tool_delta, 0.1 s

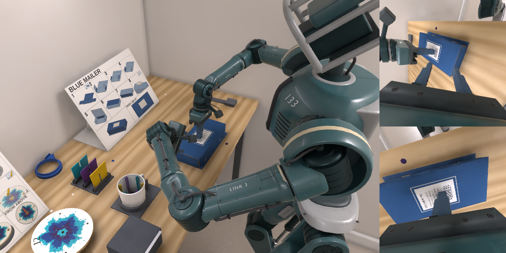R 35 806 990, -6 99 -11, -47 -13 -87, 0. L -28 743 872, 34 70 62, -33 71 -62, 50. Base. Camera 869, 0 61 79, 100 1 0

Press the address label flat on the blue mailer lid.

R500502496500500500501 L500500501 B500500500
